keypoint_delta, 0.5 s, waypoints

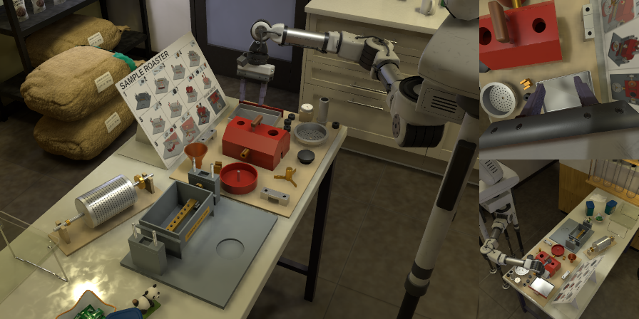R 38 826 1369, -13 95 -29, -91 0 41, 56. Base. Camera 947, 0 62 79, 100 0 0

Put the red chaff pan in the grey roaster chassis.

R545564615500498496499497494
